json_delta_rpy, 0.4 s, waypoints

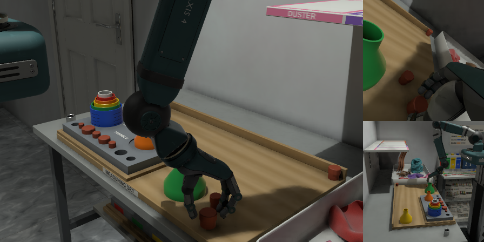R 385 -143 52, -1 0 -100, 90 -44 -1, 40, tips 15 19 125, 21 73 126, 4 74 125. Base. Camera -62 -587 477, 61 71 -37, 76 -65 1

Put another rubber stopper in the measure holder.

{"arm": {"position": {"x": 0.0, "y": 0.0, "z": -0.4}, "rotation": {"roll": 0.1, "pitch": -0.1, "yaw": 0.1}, "grip": 0.15, "thumb": {"thumb_x": 0.1, "thumb_y": 7.2, "thumb_z": 0.0}, "index": {"index_x": 0.0, "index_y": -9.0, "index_z": 0.0}, "middle": {"middle_x": 0.0, "middle_y": -7.5, "middle_z": 0.0}}, "base": {"forward": 0.2, "left": 0.0, "turn_left": 0.0}}
